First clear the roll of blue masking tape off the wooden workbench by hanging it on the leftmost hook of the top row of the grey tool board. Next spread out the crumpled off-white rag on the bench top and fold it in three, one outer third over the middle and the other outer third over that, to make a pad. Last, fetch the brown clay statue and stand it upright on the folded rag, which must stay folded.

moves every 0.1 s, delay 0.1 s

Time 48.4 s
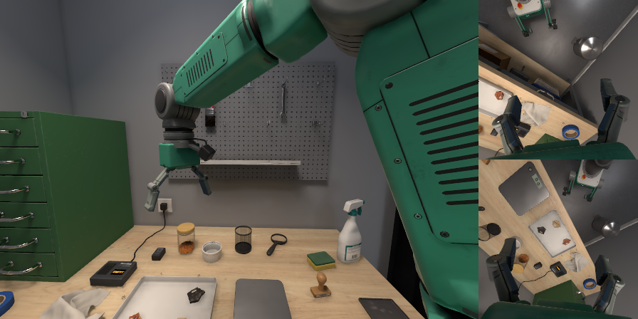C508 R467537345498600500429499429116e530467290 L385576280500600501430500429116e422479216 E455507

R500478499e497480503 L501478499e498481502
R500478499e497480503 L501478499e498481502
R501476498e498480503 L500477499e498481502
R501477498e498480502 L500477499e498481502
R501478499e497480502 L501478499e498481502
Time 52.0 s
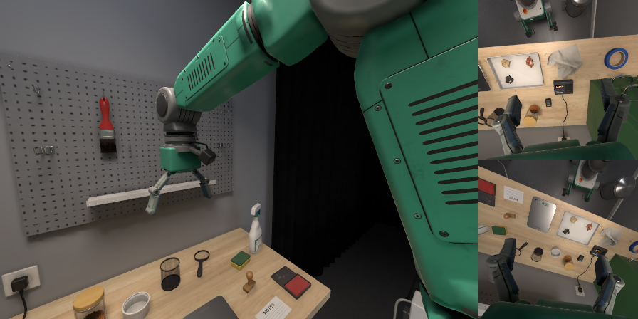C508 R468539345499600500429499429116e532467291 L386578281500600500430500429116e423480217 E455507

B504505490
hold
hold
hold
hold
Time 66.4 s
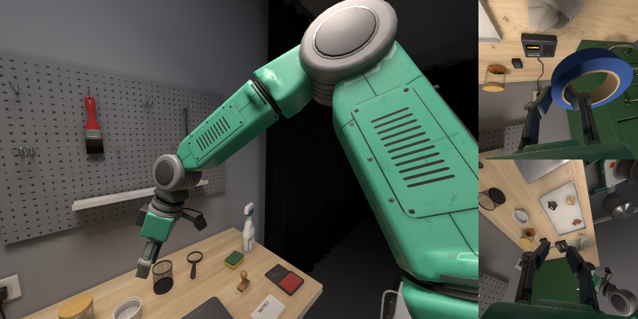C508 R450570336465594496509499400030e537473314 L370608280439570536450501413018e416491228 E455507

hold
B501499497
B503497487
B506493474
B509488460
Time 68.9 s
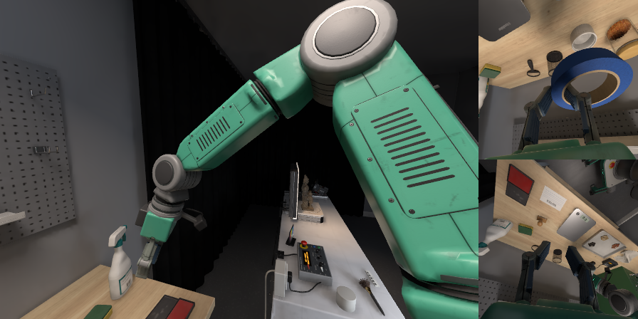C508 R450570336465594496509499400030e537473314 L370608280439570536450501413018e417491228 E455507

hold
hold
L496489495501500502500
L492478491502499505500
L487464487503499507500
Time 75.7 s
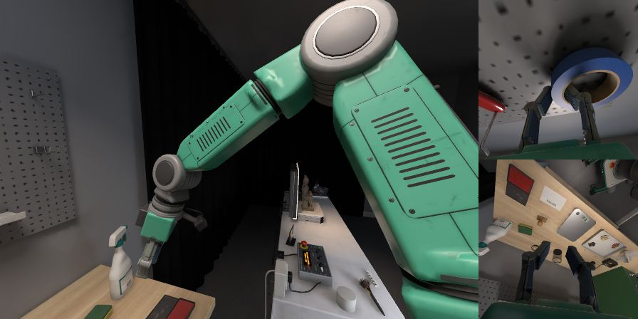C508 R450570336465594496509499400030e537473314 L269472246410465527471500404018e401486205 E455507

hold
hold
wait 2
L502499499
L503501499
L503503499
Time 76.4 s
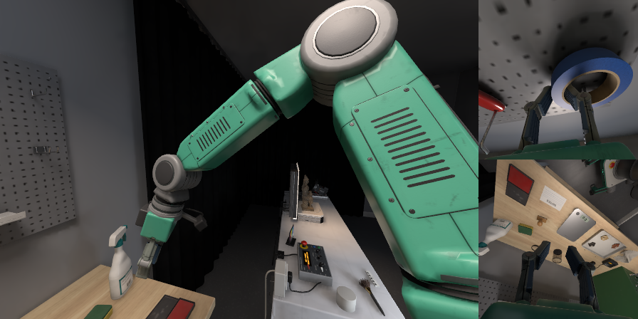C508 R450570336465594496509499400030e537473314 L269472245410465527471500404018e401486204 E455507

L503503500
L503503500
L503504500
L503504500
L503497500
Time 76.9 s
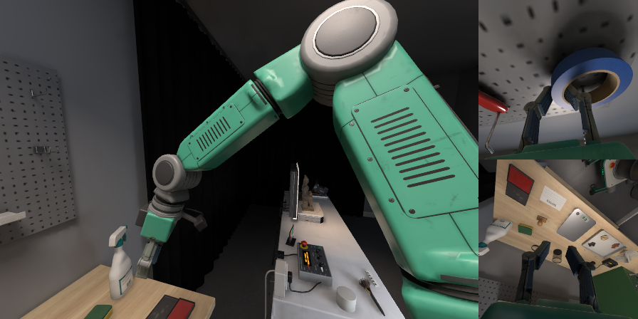C508 R450570336465594496509499400030e537473314 L269474245411464527471500404018e401486204 E455507

hold
hold
hold
hold
hold
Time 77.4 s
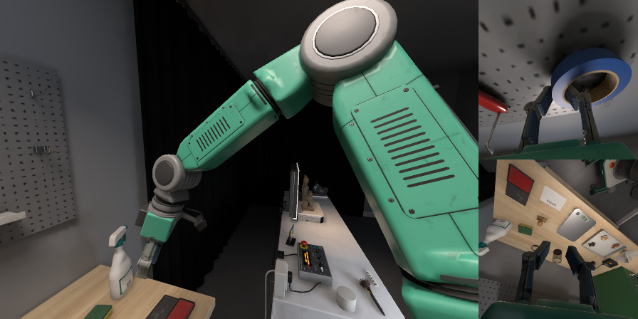C508 R450570336465594496509499400030e537473314 L269474245410465527471500404018e401486204 E455507

L503497500500500500530
hold
hold
hold
hold
hold
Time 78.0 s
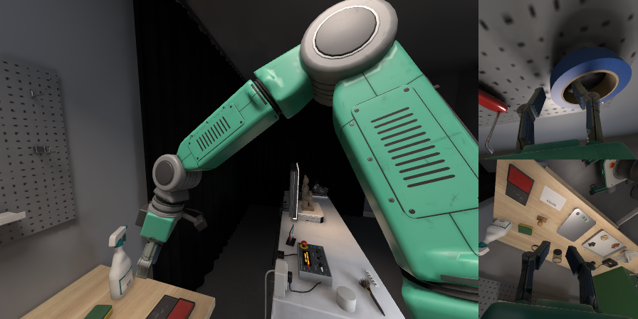C508 R450570336465594496509499400030e537473314 L269474245410465527471500404048e401485204 E455507

L506499498
L515499496
L525497494
L534495492
L539495492
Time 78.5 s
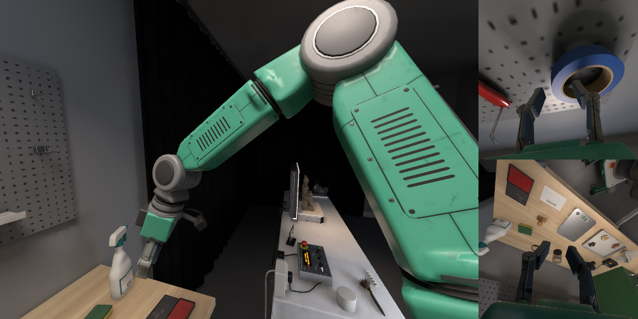C508 R450570336465594496509499400030e537473314 L274474244410465527471500404048e406482203 E455507

L540498493
L541503495500500500492
L544507497
L546510498500500500485
L546512499
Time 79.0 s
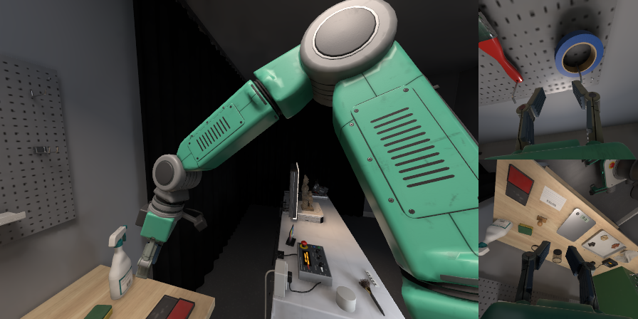C508 R450570336465594496509499400030e537473314 L297476240411465527471500404048e428470201 E455507

L541512500500500500482
L530509501
L519505502
L508502501
hold
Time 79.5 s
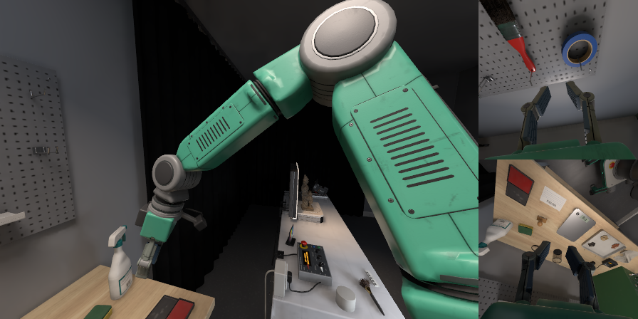C508 R450570336465594496509499400030e536473314 L312481241411465527471500404030e439468203 E455507

L500499499
hold
hold
hold
L500499499
hold
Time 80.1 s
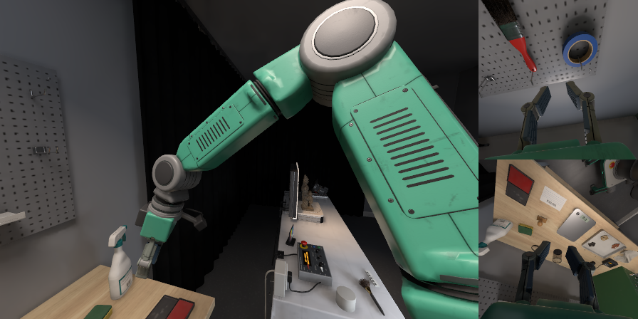C508 R450570336465594496509499400030e536473314 L312481241411465527471500404030e438469203 E455507

hold
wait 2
L502500500
L501507505499502497500
L500523516496504492500
L501541529493507486500
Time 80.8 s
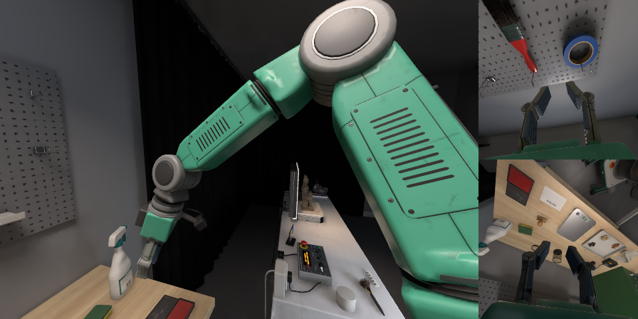C508 R450570336465594496509499400030e536473314 L312484243410468529469500405030e437469203 E455507

L506560542490511480500
L515575551488515475500e480502493
L529587556485518472500e476502490
L545592558481521470500
L562592556478524469500
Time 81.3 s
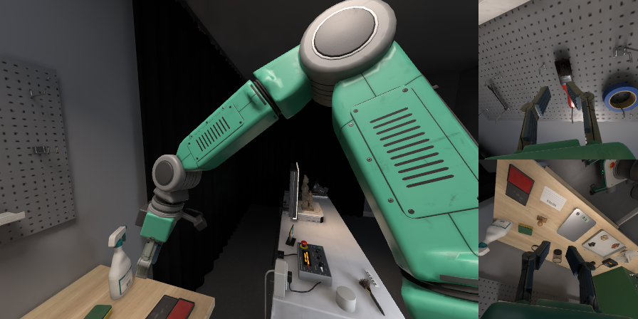C508 R450570336465594496509499400030e536473314 L318518264414507550450498414030e431470201 E455507

L578586549477526470500
L590576538476528473500
L595562525475529477500
L594546512475529481500e471509486
L587532502476528485500e470510485
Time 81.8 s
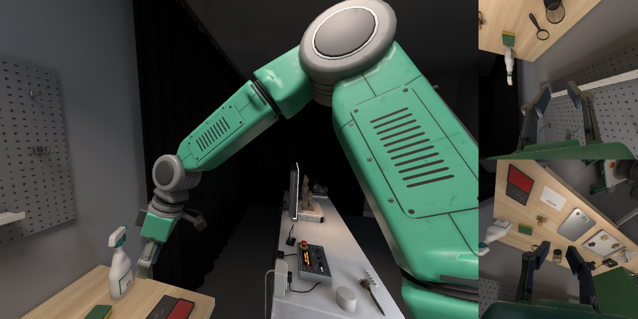C508 R450570336465594496509499400030e537473314 L364564288465570562413501450030e417472195 E455507

L575519493479526490500e471511485
L562509488482524494500e473511486
L549503485485521497500e476510489
L536498486488517499500e480509491
L525496488491513500500e484508494
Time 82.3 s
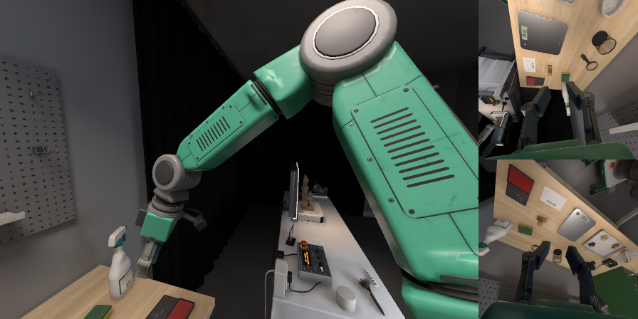C508 R450570336465594496509499400030e536473314 L397572283496591542401501489030e407476188 E455507

L516497491494509500500e488507496
L509497494497505500500e492505499
L504498497e495504501
hold
hold
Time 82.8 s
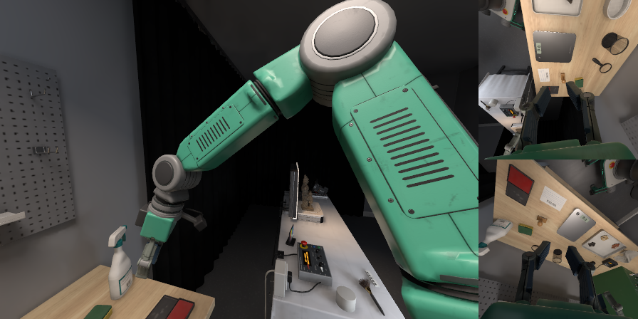C508 R450570336465594496509499400030e536473314 L403571279500594535400500500030e404477186 E455507

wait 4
L500499499
hold
hold
hold
B500500501
B499501506
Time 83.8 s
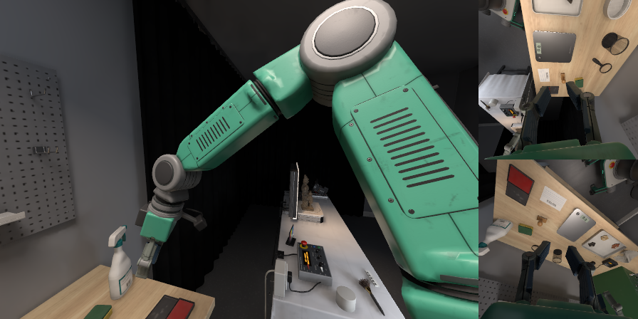C508 R450570336465594496509499400030e536473314 L403571280500594535400500500030e404477186 E455507

B498502516
B497504526
B496506536
B494507546
B493508554
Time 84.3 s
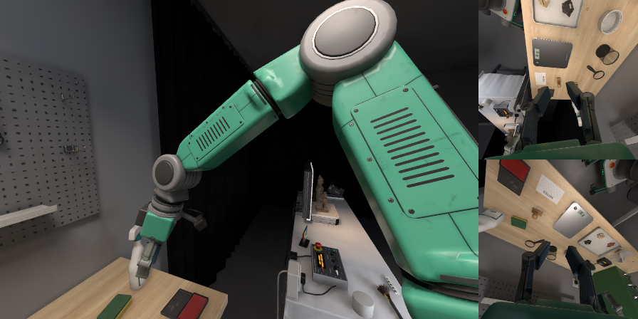C508 R450570336465594495509498400030e536473313 L403571279500594535400500500030e403477185 E455507

B492509562
B491510568
B490510574
B490511578
B490512581
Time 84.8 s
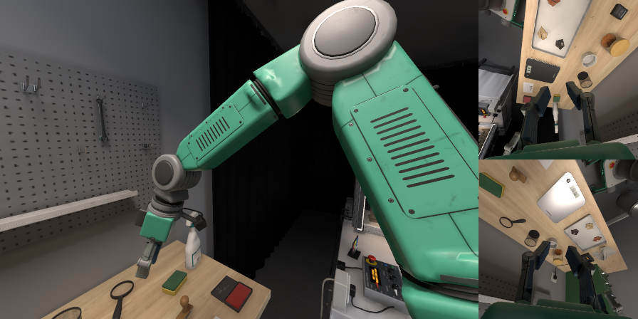C508 R450570336465594496509499400030e536473314 L403571279500594535400500500030e404477186 E455507

B489512583
B489512583
B489512582
L502498498 B490512580
B490511576
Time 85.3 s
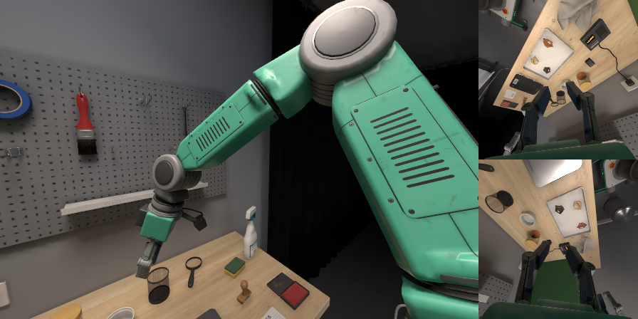C508 R450570336465594496509499400030e537473314 L403571279500594535400501500030e404477186 E455507

B490510571
B491509566
B493508558
B494507550
B495506541
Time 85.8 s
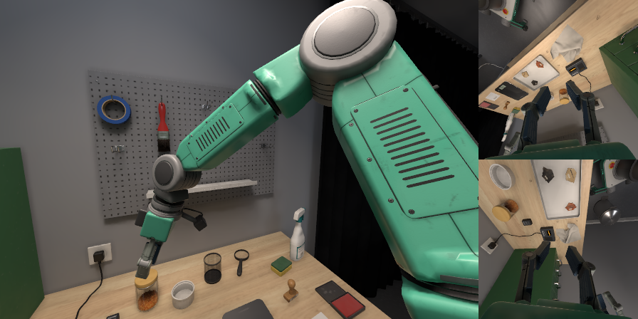C508 R450569336465594496509499400030e539473315 L403571280501593536400501500030e404477189 E455507

B496505532
B497503522
B498502511
hold
hold
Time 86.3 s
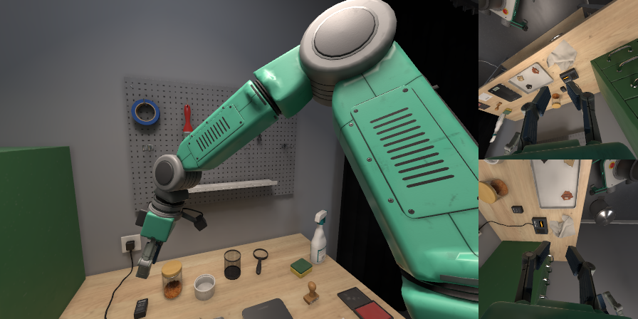C508 R450569336465594496509499400030e537473315 L403571280500594535400500500030e405477187 E455507

hold
hold
hold
hold
R501500499 L501500499
R501504499e498507502 L501504499e498507502
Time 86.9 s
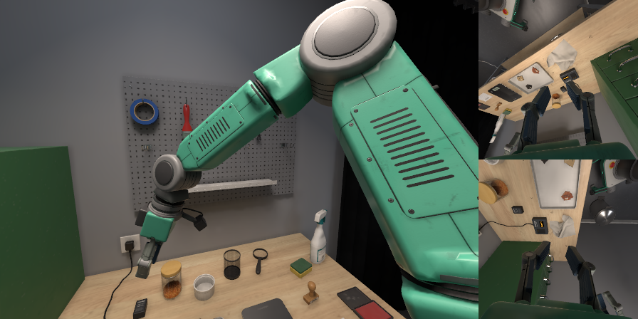C508 R450570336465594496509499400030e536473314 L403571279500594535400500500030e404477186 E455507

R501511499e498514502 L501511499e498514502
R501517499e498520502 L501517499e498520502
R501521499e497522502 L501521499e498522503
R501525499e495524503 L501525499e498523505
R501523499e496523503 L501523499e498523504
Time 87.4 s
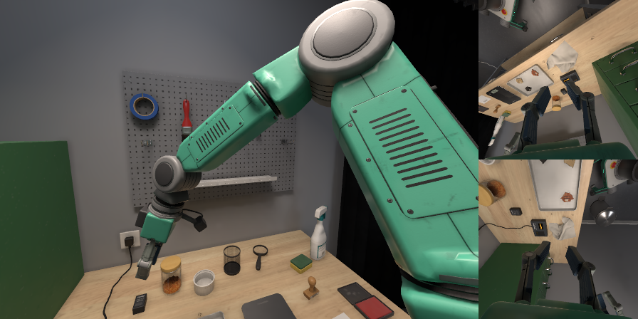C508 R450571336465594496509499400030e536475314 L403572279500594535400500500030e404479187 E455507

R501520499e498522502 L501520499e498522502
R501518499e498522502 L501518499e498522502
R501518499e498522502 L501518499e499522502
R501519499e498522502 L501519499e499522502
R501520499e498522502 L501520499e498523502
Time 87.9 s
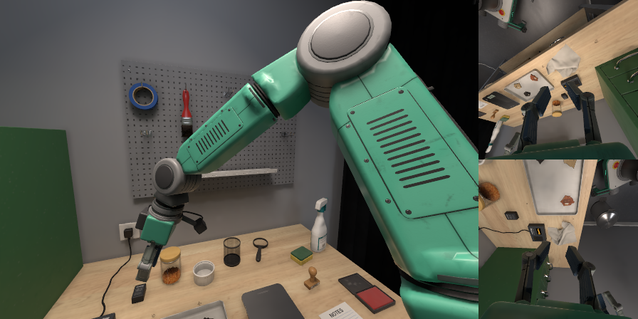C508 R450571336465594496509499400030e536475315 L403573280500594535400500500030e404478187 E455507

R501519499e498522501 L501519499e498523501
R501519499e498523501 L501519499e498523501
R501520499e498523502 L501520499e498523502
R501520499e498523502 L501520499e498523503
R501519500e498522502 L500519499e499522502
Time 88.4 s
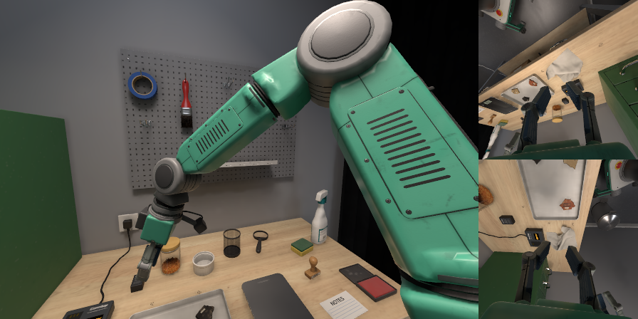C508 R450571336465594496509499400030e536475315 L403573279500594535400500500030e404479187 E455507

R501519500e498522501 L500519499e499522502
R501519499e498522501 L501519499e498523502
R501519499e498522501 L501519499e498523502
R501518499e499522501 L501518499e498522501
R501514499e500521501 L501514499e499522499
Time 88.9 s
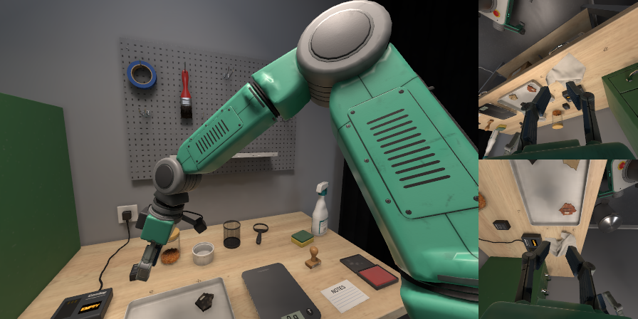C508 R450571336465594496509499400030e536475314 L403573279500594535400500500030e404479187 E455507

R501508499e501516500 L501508500e499516499
hold
L501499499
hold
hold
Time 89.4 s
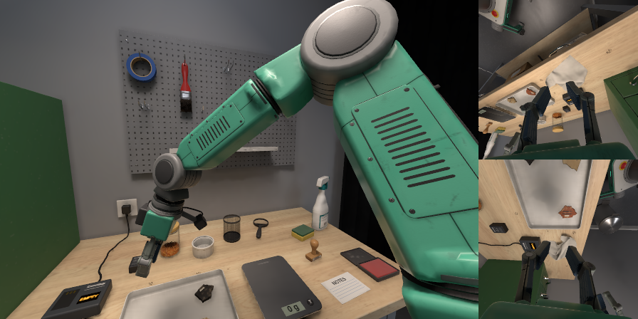C508 R450569336465594496509499400030e536473314 L403571280500594535400500500030e404477186 E455507

hold
E503502
E520513
E549532
E584554
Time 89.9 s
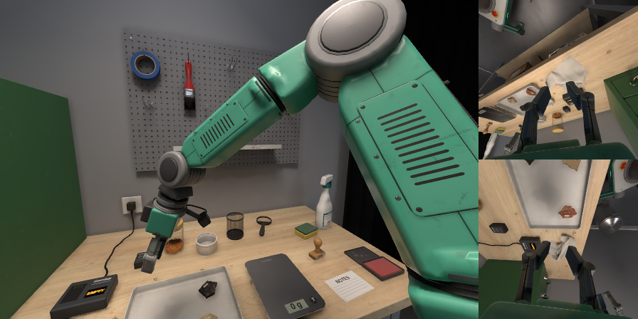C510 R458568339465594498502499400030e542472311 L407570286503594535400500507030e402476193 E459510

E614574
E633585
E636588
E623579
E596562
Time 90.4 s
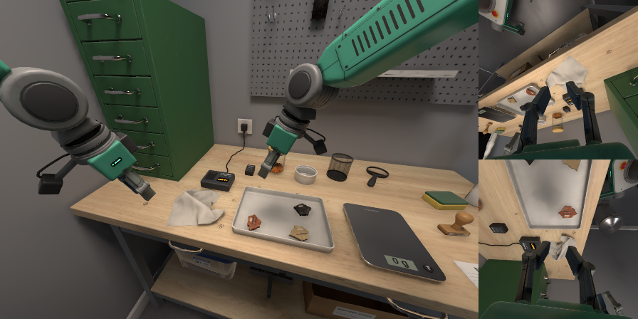C534 R533559343471594520442499419030e584463270 L460561331523594526424500565030e400467259 E496534

E559538
hold
hold
hold
hold
